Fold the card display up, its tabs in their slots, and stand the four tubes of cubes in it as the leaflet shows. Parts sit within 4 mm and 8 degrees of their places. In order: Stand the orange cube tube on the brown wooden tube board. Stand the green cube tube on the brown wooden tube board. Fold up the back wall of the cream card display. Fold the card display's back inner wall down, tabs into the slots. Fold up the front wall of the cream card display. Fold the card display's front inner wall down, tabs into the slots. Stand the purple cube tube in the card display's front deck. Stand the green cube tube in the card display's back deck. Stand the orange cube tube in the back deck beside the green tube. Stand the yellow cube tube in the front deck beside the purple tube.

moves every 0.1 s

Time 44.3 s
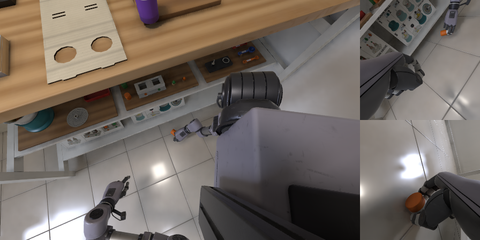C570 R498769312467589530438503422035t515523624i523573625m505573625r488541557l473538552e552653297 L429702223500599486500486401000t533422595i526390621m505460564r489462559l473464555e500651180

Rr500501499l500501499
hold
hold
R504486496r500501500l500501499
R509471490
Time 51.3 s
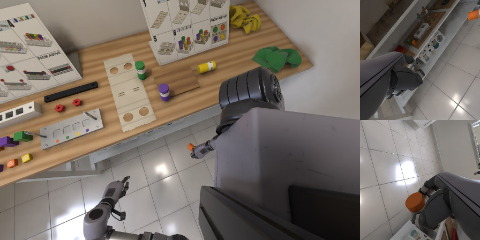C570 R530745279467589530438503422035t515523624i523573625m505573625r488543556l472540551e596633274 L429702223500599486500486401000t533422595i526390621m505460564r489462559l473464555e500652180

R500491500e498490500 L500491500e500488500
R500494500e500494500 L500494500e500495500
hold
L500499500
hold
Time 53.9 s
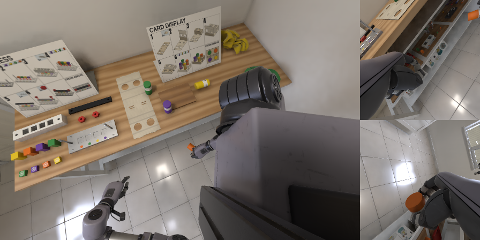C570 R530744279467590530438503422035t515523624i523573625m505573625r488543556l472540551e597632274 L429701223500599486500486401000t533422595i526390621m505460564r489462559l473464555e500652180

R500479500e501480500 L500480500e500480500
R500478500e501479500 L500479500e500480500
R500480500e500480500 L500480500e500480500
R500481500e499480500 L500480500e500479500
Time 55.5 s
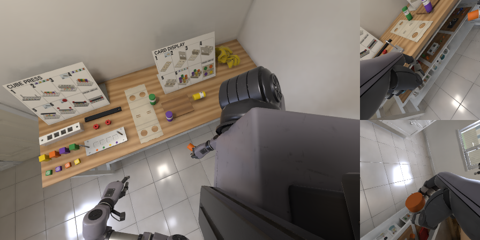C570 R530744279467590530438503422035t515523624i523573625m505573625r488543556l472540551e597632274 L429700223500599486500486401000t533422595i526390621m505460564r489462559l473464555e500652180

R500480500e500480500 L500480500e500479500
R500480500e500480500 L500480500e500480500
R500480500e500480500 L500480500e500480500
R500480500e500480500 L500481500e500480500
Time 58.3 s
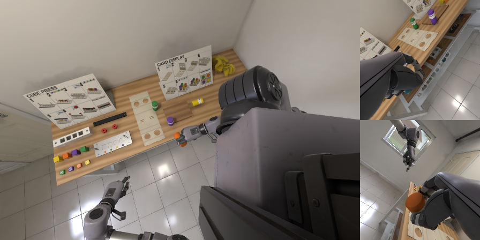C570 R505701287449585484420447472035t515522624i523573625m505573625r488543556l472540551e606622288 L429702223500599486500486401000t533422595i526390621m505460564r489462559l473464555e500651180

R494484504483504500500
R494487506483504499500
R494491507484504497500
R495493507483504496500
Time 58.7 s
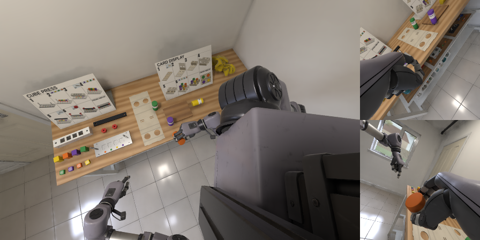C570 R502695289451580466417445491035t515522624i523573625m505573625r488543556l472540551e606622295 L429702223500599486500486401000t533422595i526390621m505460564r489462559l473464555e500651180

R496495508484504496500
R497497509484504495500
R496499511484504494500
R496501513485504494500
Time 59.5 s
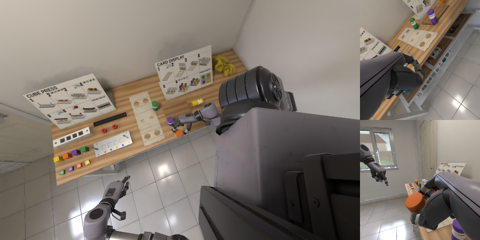C570 R500695300458565436409466525035t515522624i523572625m505573625r488543556l472540551e601624309 L429702223500599486500486401000t533422595i526390621m505460564r489462559l473464555e500651180

R497506521486506491500
R496506524487506492500
R496507526486507492500
R495507528486507491500
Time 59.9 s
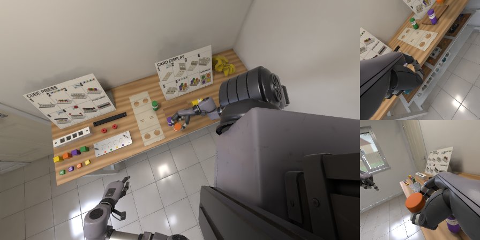C570 R498698310460555427409485539035t515522624i523572625m505573625r488543556l472540551e597625317 L429702223500599486500486401000t533422595i526390621m505460564r489462559l473464555e500651180

R494505529487507491500
R493503530488508492500
R495501520493505495500
hold
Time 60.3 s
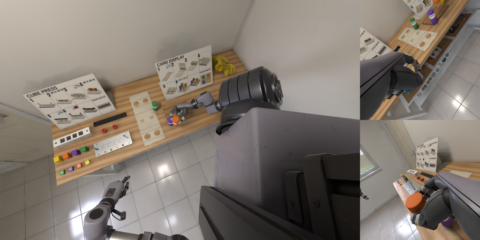C570 R496698320458548423412500547035t515522624i523572625m505573625r488543556l472540551e593625324 L429702223500599486500486401000t533422595i526390621m505460564r489462559l473464555e500651180

hold
hold
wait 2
R499500500
hold
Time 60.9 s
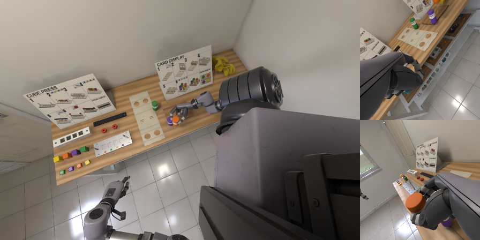C570 R496699320458548423412500547035t515522624i523572625m505573625r488543556l472540551e593625324 L429702223500599486500486401000t533422595i526390621m505460564r489462559l473464555e500651180

hold
hold
B501500499
B505501493
B511503484
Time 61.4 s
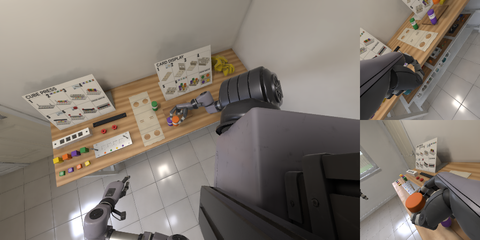C570 R496699320458548423412500547035t515522624i523572625m505573625r488543556l472540551e592625324 L429702223500599486500486401000t533422595i526390621m505460564r489462559l473464555e501651180

B517506475
B522508467
B527509459
B531509453
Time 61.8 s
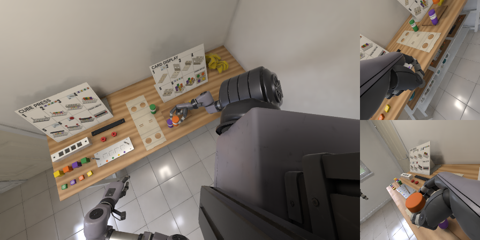C570 R496699320458548423412500547035t515522624i523572625m505573625r488543556l472540551e592625325 L429702223500599486500486401000t533422595i526390621m505460564r489462559l473464555e502651179

B536511445
B540512439
B544513433
B546513430
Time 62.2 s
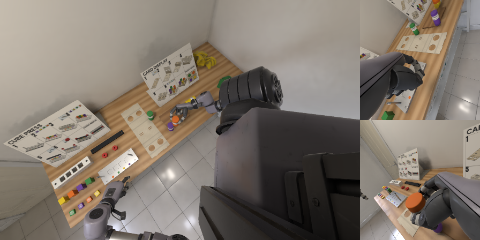C570 R496699320458548423412500547035t515522624i523572625m505573625r488543556l472540551e592625326 L429702223500599486500486401000t533422595i526390621m505460564r489462559l473464555e504651179

B550514425
B551514423
B552515421
B553515420
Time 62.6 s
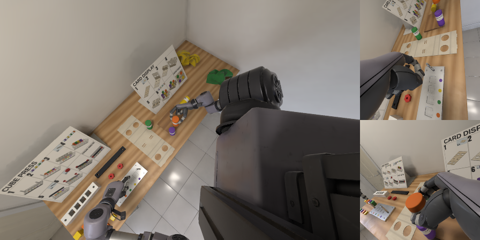C570 R496699320458548423412500547035t515522624i523572625m505573625r488543556l472540551e592625326 L429702223500599486500486401000t533422595i526390621m505460564r489462559l473464555e504651179

B554515418
B554515418
B554515418
B551514423
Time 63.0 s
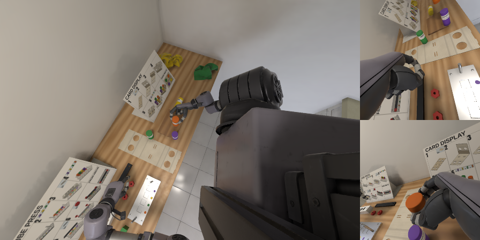C570 R495699320458548423412499547035t515522624i523572625m505573625r488543556l472540551e593625326 L429702223500599486500486401000t533422595i526390621m505460564r489462559l473464555e504651179

B549514427
B547513429
B542512436
B539512440
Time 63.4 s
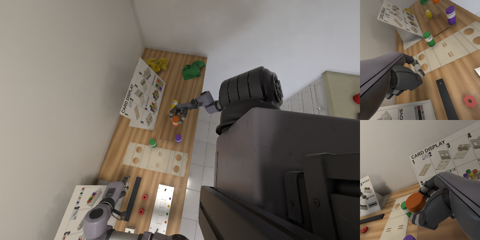C570 R496699320458548423412500547035t515522624i523572625m505573625r488543556l472540551e592625326 L429702223500599486500486401000t533422595i526390621m505460564r489462559l473464555e503651179

L501500500 B536511445
R499499499499500500500 B530509454
B526508461
B521507468
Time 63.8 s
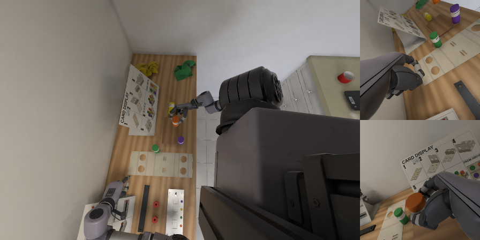C570 R496698320458548423412500547035t515522624i523572625m505573625r488543556l472540551e593625325 L429702223500599486500486401000t533422595i526390621m505460564r489462559l473464555e502651180

B516506475
B509504485
B504501494
hold
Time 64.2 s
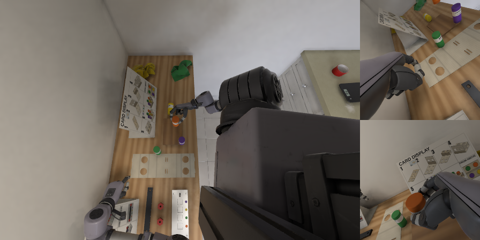C570 R495698320458548423412500547035t515522624i523572625m505573625r488543556l472540551e593625324 L429702223500599486500486401000t533422595i526390621m505460564r489462559l473464555e500651180

R500500501
hold
hold
hold
R498516501501500500500
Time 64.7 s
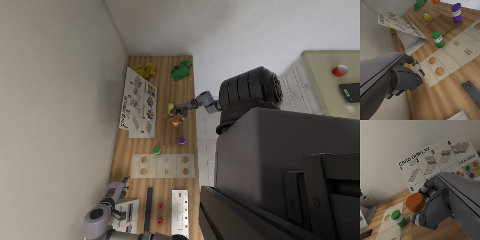C570 R495698320458548423412500547035t515522624i523572625m505573625r488543556l472540551e592625324 L429702223500599486500486401000t533422595i526390621m505460564r489462559l473464555e500651180

R496533502
R495540501501500500500
R496540501502500500500
R497538500
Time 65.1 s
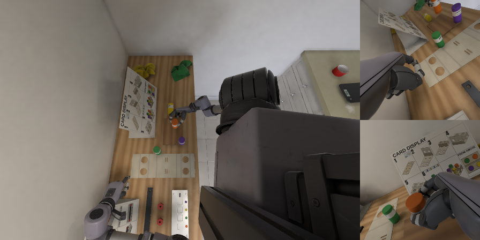C570 R494714320458549424412499548035t515522624i523572625m505573625r488543556l472540551e582637317 L429702223500599486500486401000t533422595i526390621m505460564r489462559l473464555e500651180

R498533499502500499500
R499526499
R501518500t503524494
R501509501
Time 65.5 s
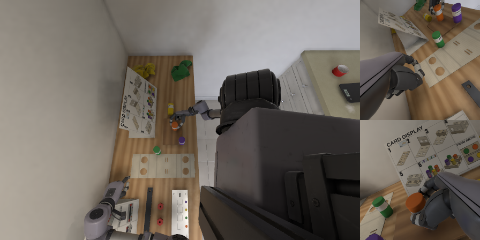C570 R493726320458550424412498548035t515522624i523572625m505573625r488543556l472540551e572643313 L429702223500599486500486401000t533422595i526390621m505460564r489462559l473464555e500651180

R500503501
hold
hold
hold
R501501500
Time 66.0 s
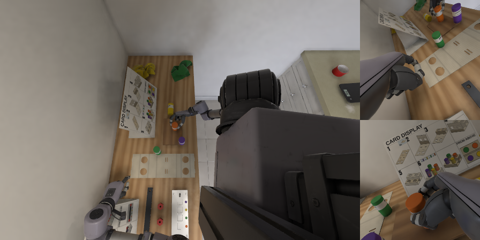C570 R493727320458551424412499547035t515522624i523572625m505573625r488543556l472540551e571644313 L429702223500599486500486401000t533422595i526390621m505460564r489462559l473464555e500651180

R501503500
R500504500
R499505500
R500504500
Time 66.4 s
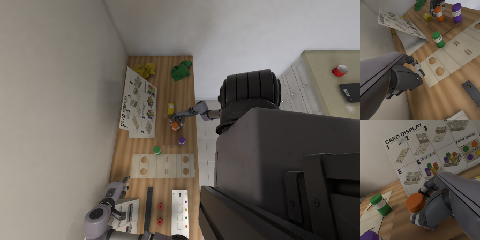C570 R493729320458551424412498547035t515522624i523572625m505573625r488543556l472540551e570645312 L429702223500599486500486401000t533422595i526390621m505460564r489462559l473464555e500651180

R501504500
R501499500
hold
R500500499
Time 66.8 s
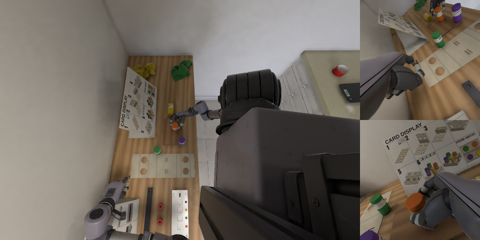C570 R494728320458551424412499547035t515522624i523572625m505573625r488543556l472540551e570645312 L429702223500599486500486401000t533422595i526390621m505460564r489462559l473464555e500651180

hold
hold
hold
R501500500t501512497i500494499m500494498
Rt501500500i500499500m500499500
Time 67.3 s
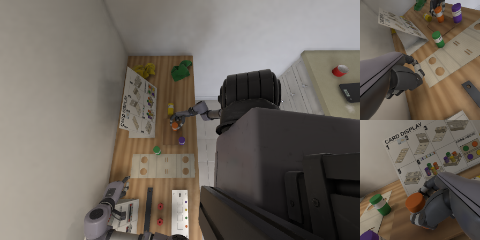C570 R493729320458551424412499547036t515522624i523572625m505573625r488543556l472540551e570645312 L429702223500599486500486401000t533422595i526390621m505460564r489462559l473464555e500651180

Rt500499500i500501500m500501500
hold
Rt500501500i500501500m500501500
Rt500499500i500501500m500501500
Rt500496500i500505500m500505500
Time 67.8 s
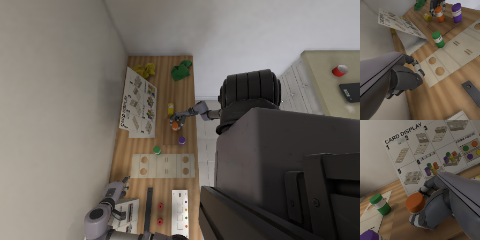C570 R494729320458551424412499547040t515519625i523574625m505575625r488543556l472540551e570645312 L429702223500599486500486401000t533422595i526390621m505460564r489462559l473464555e500651180

Rt500490500i501508500m500508500r500498504l500499504
Rt500489500i501511500m500510500r500499505l501497505
Rt500491500i501509500m500509500r500499505l501498506
Rm500505500r500499505l500499505
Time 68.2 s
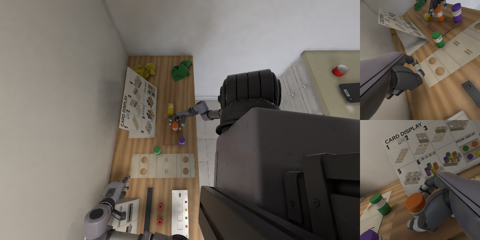C570 R494729320458551424412499547062t515508625i524586625m505586625r488542561l473537556e570645312 L429702223500599486500486401000t533422595i526390621m505460564r489462559l473464555e500651180

Rr500499504
Rr500499504
Rl500500501
R502492504t500498500i500501500m500502500
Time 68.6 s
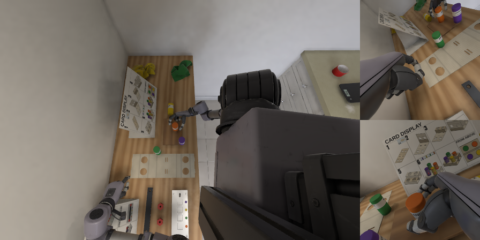C570 R494729320458551424412499547066t515506625i524587625m505587625r489540566l473538559e570645312 L429702223500599486500486401000t533422595i526390621m505460564r489462559l473464555e500651180

R505478510
R506471512502497501500i500502500
R503474507505493502500
R500483502505493502500
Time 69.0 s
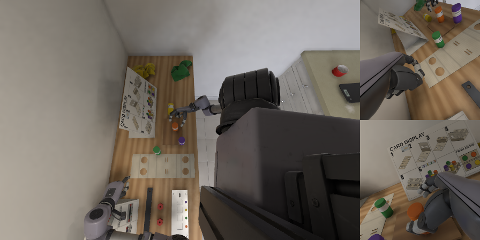C570 R496719324462553424410496543069t515505625i524589625m505589625r489540566l473537559e578638318 L429702223500599486500486401000t533422595i526390621m505460564r489462559l473464555e500651180

hold
R500499500
hold
hold
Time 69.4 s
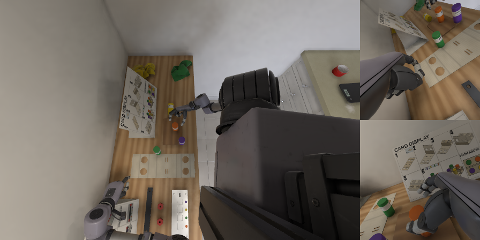C570 R496717324464554424409494540069t515505625i524589625m505589625r489540566l473537559e579637320 L429702223500599486500486401000t533422595i526390621m505460564r489462559l473464555e500651180

R498494498505494501500t500499500
R495488495510488503500m500501500
R493485494512486503500
R494486491512485503500
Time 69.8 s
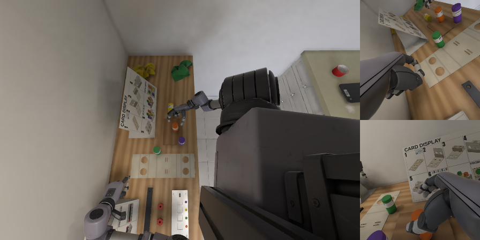C570 R494713322472563427404488526070t515504625i524589625m505590625r489540566l473537559e581634323 L429702223500599486500486401000t533422595i526390621m505460564r489462559l473464555e500651180

R494489490511486503500
R492491489512486503500
R490493487511486503500
R488495484511485503500
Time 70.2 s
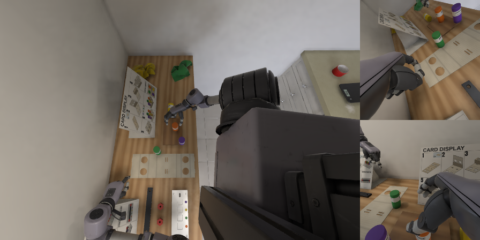C570 R491709318484574435402481502071t515504625i524589625m505590625r489540566l473537559e580632327 L429702223500599486500486401000t533422595i526390621m505460564r489462559l473464555e500651180

R485498481511486503500
R484501478512486503500
R484502477511486503500
R485502478511486503500
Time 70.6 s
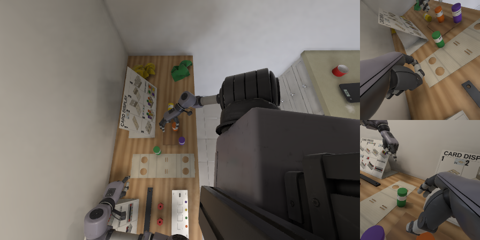C570 R485710309494584446405478477071t515504625i524589625m505590625r489540566l473537559e575636326 L429702223500599486500486401000t533422595i526390621m505460564r489462559l473464555e500651180

R485502479511486503500
R484502479511486503500
R483501478511486502500
R483500476511486502500
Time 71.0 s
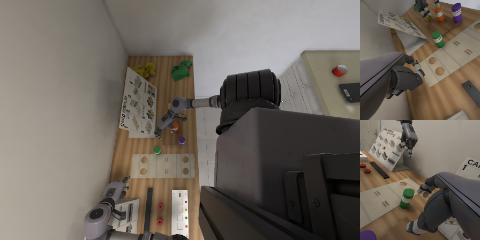C570 R478711300500592461414481454071t515504625i524589625m505590625r489540566l473537559e569641323 L429702223500599486500486401000t533422595i526390621m505460564r489462559l473464555e500651180

R484501477511486503500
R486502477511486503500
R486502477511486503500
R485501476511486503500
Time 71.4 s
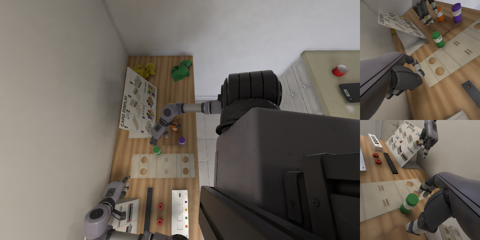C570 R472712290502598478427487433071t515504625i524589625m505590625r489540566l473537559e561646316 L429702223500599486500486401000t533422595i526390621m505460564r489462559l473464555e500651180

R485501476511486503500
R486501477512486503500
R488503480510487502500
R490506483508489502500
